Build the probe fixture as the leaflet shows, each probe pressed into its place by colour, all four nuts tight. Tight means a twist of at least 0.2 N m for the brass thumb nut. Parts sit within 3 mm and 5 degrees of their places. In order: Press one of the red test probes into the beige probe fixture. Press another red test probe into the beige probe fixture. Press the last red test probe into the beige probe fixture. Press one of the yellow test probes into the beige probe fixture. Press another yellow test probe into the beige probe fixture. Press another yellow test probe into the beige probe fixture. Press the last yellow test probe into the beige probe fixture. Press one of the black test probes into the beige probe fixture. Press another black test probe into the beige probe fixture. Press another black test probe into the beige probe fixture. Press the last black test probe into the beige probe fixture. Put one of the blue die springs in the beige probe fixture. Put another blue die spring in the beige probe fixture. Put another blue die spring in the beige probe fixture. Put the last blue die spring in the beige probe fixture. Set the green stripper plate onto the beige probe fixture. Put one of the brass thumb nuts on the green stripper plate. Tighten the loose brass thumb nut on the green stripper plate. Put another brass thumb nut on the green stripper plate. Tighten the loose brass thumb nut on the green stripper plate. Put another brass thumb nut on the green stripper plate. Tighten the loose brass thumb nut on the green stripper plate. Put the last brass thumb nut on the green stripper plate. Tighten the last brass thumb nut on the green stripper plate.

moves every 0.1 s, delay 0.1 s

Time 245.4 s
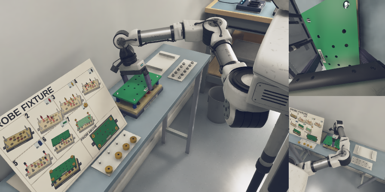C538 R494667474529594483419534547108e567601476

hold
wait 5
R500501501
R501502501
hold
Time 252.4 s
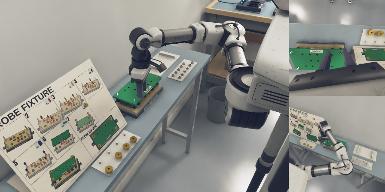C538 R497654448500600500481500402038e582606477

R499502486500481500500
R499502485500480500500
R499502485500480500500
R499502485500481500500e490508502
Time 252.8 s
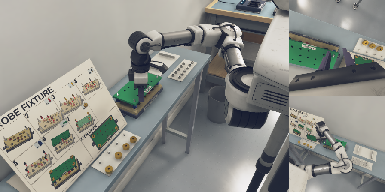C538 R497655442500600500509500400038e579607478

R498502485500481500500
R497503485500480500500
R498505485500480499500
R498505485500480499500
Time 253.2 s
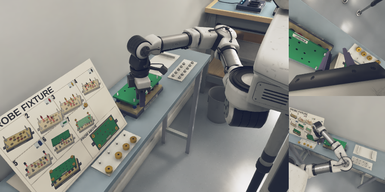C538 R496656436500600500536500407038e574610478

R498504485500481500500
R498502485500481500500
R498501486500481500500
R498502486500480500500
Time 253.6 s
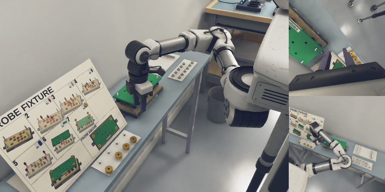C538 R495657430500600501560500420038e570611479

R498504486500480500500
R498506486500480500500
R497507486499481500500
R496507486499481500500
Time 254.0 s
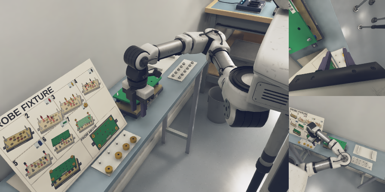C538 R494659424500600500580500440038e565613478

R496507486500480500500
R496507486500480500500
R495506487500481500500
R495506487500481500500
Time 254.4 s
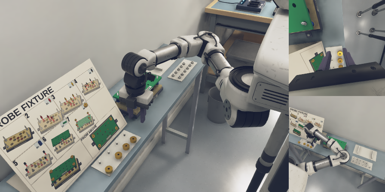C538 R492662418500600500593500464038e559616478

R494507486500480500500
R494507486500481500500e483509497
R495507487500482500500
R496509490500484500500
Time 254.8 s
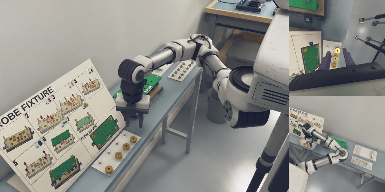C538 R490665413500600501600500490038e552619477

R497511493500485500500
R498513495500487500500
R499513496499489500500
R499511497500492500500
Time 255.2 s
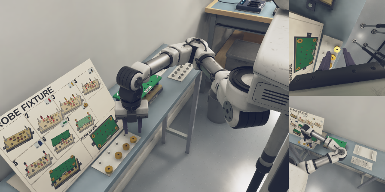C538 R489670410500600500600500510038e550622476

R499508497500494500500
R499505497500495501500
R500504498
R500502499500499500500
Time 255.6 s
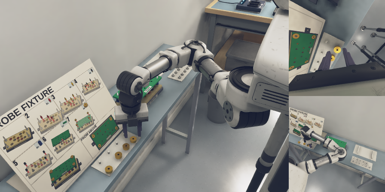C538 R489672409499600500599501517038e549623476

R500501500
hold
hold
hold
R500502500
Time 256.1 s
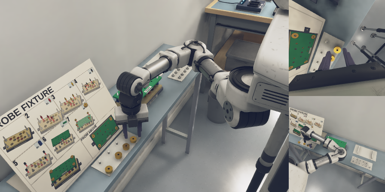C538 R489673409500600500599500517038e549623476

R500505500
R501507500
R501508499
R501509499
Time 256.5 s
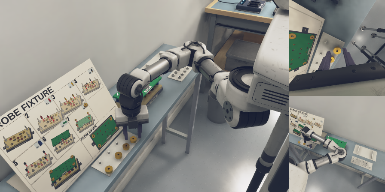C538 R489675409500600500599500517038e549624476

R501509500
R501507500
R500505500
R500503499
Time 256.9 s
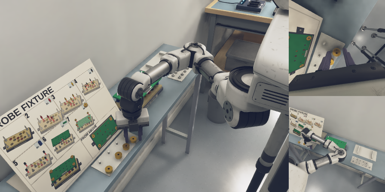C538 R489678409500600500599500517038e550626476

hold
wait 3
R499500501
R499500501500500500462
hold
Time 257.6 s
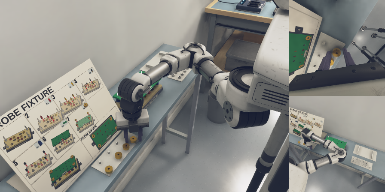C538 R489678409500600500599500517038e550626476

hold
hold
hold
hold
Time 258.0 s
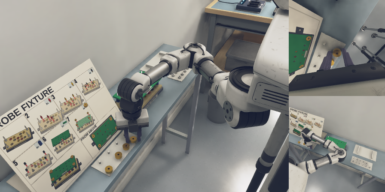C538 R489678409500600500599500517025e550626476

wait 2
R500498500
R500495500
R500492500
R500491500
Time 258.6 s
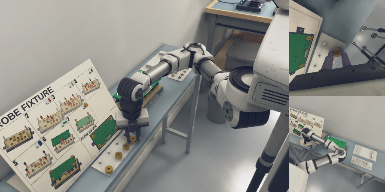C538 R489677409500600500599500517025e549625476

R499490500
R500490500
R500492500
R501495500
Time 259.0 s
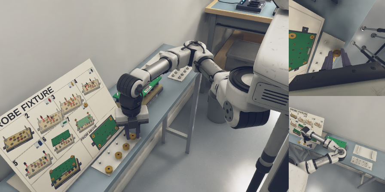C538 R489673409500600500599500517025e549623476

hold
hold
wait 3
R500498501500499500500
R501496502500497500500
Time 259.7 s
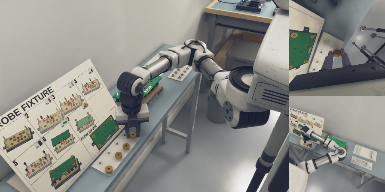C538 R489672409500600500598500517025e549623476

R501492504500495500500
R501489505500494500500
R501485507500492500500
R502481508500490500500
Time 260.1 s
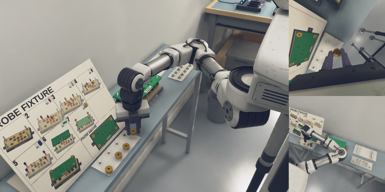C538 R490668411500600500597500526025e551621476

R502479512500488500500e511486502
R502479516500487500500e516479502
R502483520500485500500
R501487522500484500500e518492503
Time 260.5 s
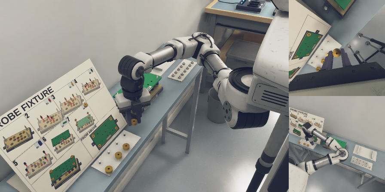C538 R490660417499600500590500543025e557615477

R500490523500484500500e518490502
R500491524500485499500e518484501
R501491525500485500500
R500491526500484500500
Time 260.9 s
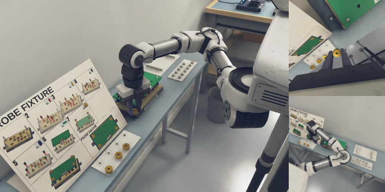C538 R490656427500600500578500562025e564611478

R500493525501484500500e512501501
R500494524501484500500e513492500
R499497522501485500500e514486499
R498499520500485500500
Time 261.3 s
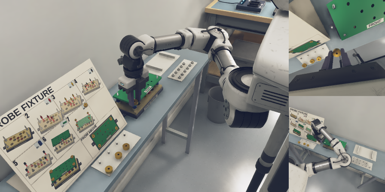C538 R490653437500600500563500578025e570608478

R497502519500485500500
R498501520500485500500
R498502517500487500500
R499502514500489500500
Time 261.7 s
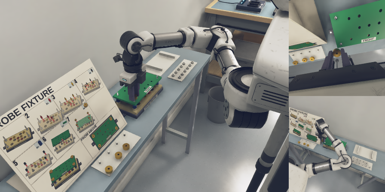C538 R489654445500600500545500589025e572611478

R499504510500491500500
R499506508500493500500
R500507505501495500500
R500507502501497500500
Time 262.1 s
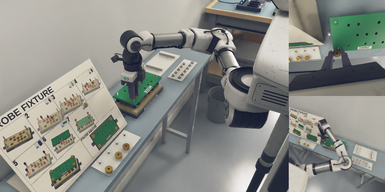C538 R489656448500600500535500593025e573613479

R500505500
R500502500
hold
hold
hold
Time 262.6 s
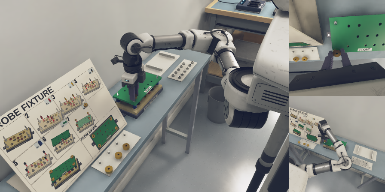C538 R489657448500600500534500594025e573613479

hold
R500501500
hold
R501501500
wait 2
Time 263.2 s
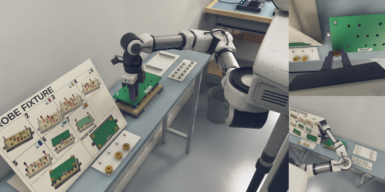C538 R489658448500600500534500594025e573613479

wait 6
R499501500
hold
hold
R500501501
hold
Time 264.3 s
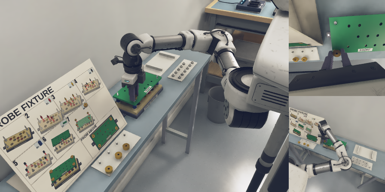C538 R489658448500600500534500594025e573614479

hold
hold
R500500500
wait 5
R501500499
R501501499
R500501500
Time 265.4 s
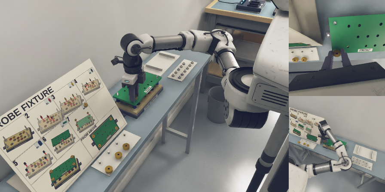C538 R489659448500600500534500594025e573614479

R500501500499500500500
hold
hold
hold
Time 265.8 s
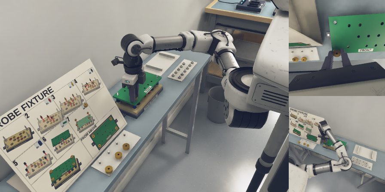C538 R489659448500600500534500594025e574614479

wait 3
R499500500
hold
R500501500
hold
hold
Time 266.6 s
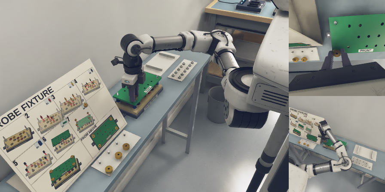C538 R489659448500600500534500594025e573614479

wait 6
R500501500
R501502500
hold
hold
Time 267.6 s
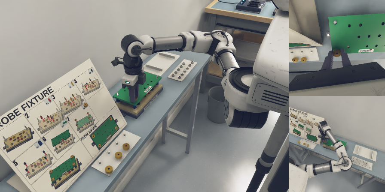C538 R489660448499600500534501594025e574615479

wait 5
R500500500
R500501500
hold
R500501500
hold
hold
hold
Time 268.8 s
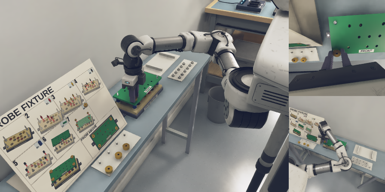C538 R489660448500600500534500594025e573615479

hold
hold
hold
hold
R500502500
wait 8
R500502500500508500500
R500502500500519500500
R500502500500533500500
R500503500500545500500
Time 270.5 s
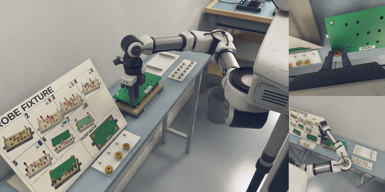C538 R489660448500600500556500583025e574614479

R500502500500553500500
R500502500500556500500
R500502500500556500500
R500502500500556500500
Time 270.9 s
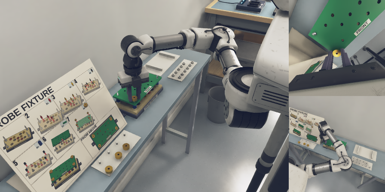C538 R489660448500600500598500522025e574609478

R500502500500557500500
R500502500500557500500
R500503500500557500500
R501503500500556500500
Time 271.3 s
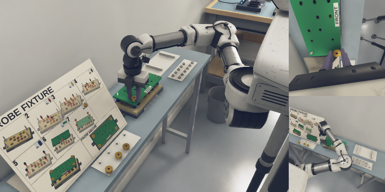C538 R489660448500600500584500446025e575604477

R501503500500555500500
R501503500500552500500
R501503500500541500500
R502503500500529500500
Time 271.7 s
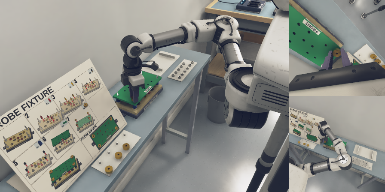C538 R489660448500600501531501405025e575598476

R502503500500515500500
hold
R502503500500501499500
hold
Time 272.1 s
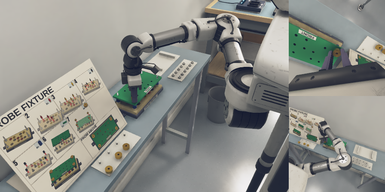C538 R489660448499600501518501402025e576597476

hold
R502503500500509499500
R502502500500519499500
R502502500499533499500
R502502499499545499500
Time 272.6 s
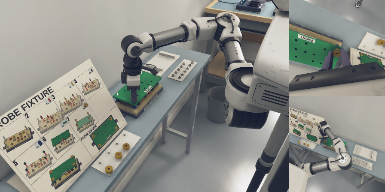C538 R489660448499600500493500400025e576595475

R502502499500553499500e500499500
R502502499500556499500e500502501
R502502500499556499500e500500500
R502502500500556499500e500503501
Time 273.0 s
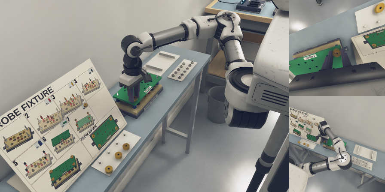C538 R489660448500600500427500432025e576594474

R502502500500557499500
R502502499500557500500e500497499
R502502499500557500500e500503501
R502502499499556500500
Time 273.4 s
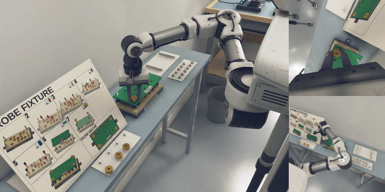C538 R489660448500600501400500504025e576594474

R502502499499555500500
R502501499499552499500e500486495
R501501499499541499500
R501500499500528499500
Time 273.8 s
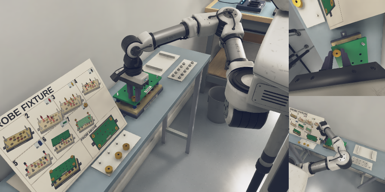C538 R489660448500600500426500567025e576590473

R501500499500515499500
hold
hold
hold
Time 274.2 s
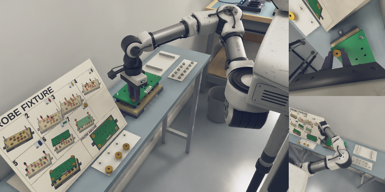C538 R489660448500600500436500576025e575588472

hold
R501500499499500500515
R501500499499500500510
hold
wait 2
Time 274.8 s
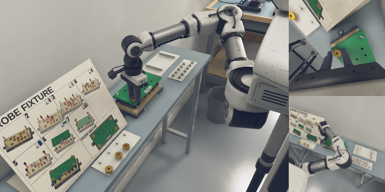C538 R489660448500600500436500576040e576588472

hold
hold
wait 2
R500501501
R499501501500496500500
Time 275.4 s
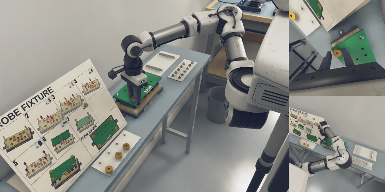C538 R489660448500600499436500576035e576588472

R499501501500488500500
R499500500500475500500
R500500500500461500500
R500500500500451500500
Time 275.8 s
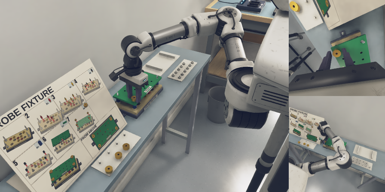C538 R489660448500600499414500552035e576591474

R500500500500446500500
R500500500500444500500e499519506
R500500500500444500500
R501501500501444500500
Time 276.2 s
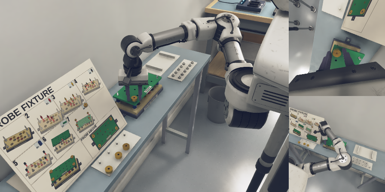C538 R489660448500600499403500477035e575599476

R501500500500445500500
R500500500500445500500
R500500500500444500500
R500500500500444500500
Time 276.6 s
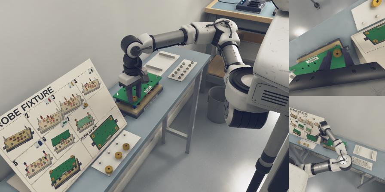C538 R489660448500600500447500415035e575604477

R500500500500444500500
R500500500500444500500e499516503
R500501500500444500500
R500501500500445500500
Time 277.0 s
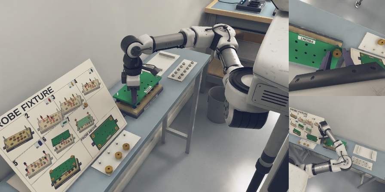C538 R490661448500600500523500403035e574610478

R500500500500445500500
R500500500500444500500
R499500501500444500500
R499500500500444500500
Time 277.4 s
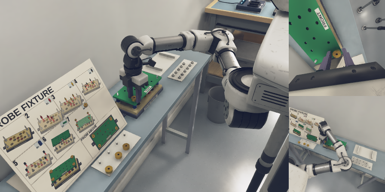C538 R489661449500600501585501447035e574614479

R500500500500444500500
R500500500500444500500e501497500
R499500500500444500500e500492499
R500500500500445500500
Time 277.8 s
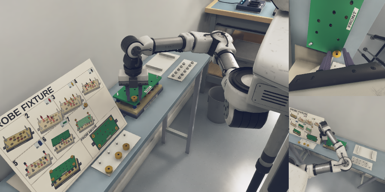C538 R489660449499600500597501523035e574614479

R500500499500445499500
R500500500500444500500
R500500500500444500500e499501500
R501500500500445500500e502491499
